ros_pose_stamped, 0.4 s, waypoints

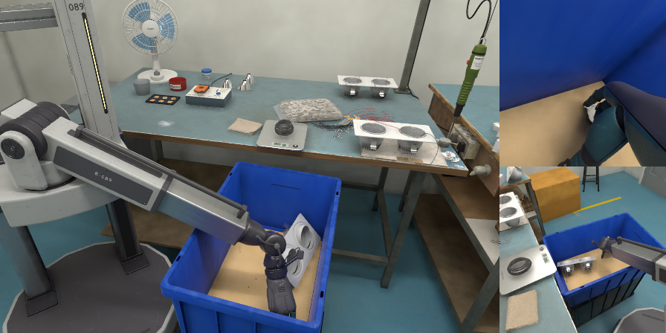R 536 464 441, -3 3 -100, 94 -33 -4, 61, tips 15 -10 122, 18 95 120, 6 36 87, -8 31 78, -18 32 70. Camera 1016 22 1387, -71 46 -54, 54 84 1
pose: {position: {x: 0.5359, y: 0.4644, z: 0.4413}, orientation: {x: -0.815, y: -0.578, z: 0.005, w: 0.020}}
gripper: {position: 0.0606}
thumb: {thumb_x: 0.0150, thumb_y: -0.0097, thumb_z: 0.1220}
index: {index_x: 0.0180, index_y: 0.0954, index_z: 0.1203}
middle: {middle_x: 0.0064, middle_y: 0.0364, middle_z: 0.0869}
ring: {ring_x: -0.0083, ring_y: 0.0314, ring_z: 0.0781}
little: {little_x: -0.0183, little_y: 0.0323, little_z: 0.0705}

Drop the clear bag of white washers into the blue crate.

pose: {position: {x: 0.5329, y: 0.4612, z: 0.4239}, orientation: {x: -0.818, y: -0.573, z: 0.028, w: 0.042}}
thumb: {thumb_x: 0.0150, thumb_y: -0.0100, thumb_z: 0.1219}
index: {index_x: 0.0159, index_y: 0.0935, index_z: 0.1210}
middle: {middle_x: 0.0064, middle_y: 0.0365, middle_z: 0.0869}
ring: {ring_x: -0.0081, ring_y: 0.0312, ring_z: 0.0778}
little: {little_x: -0.0180, little_y: 0.0325, little_z: 0.0709}
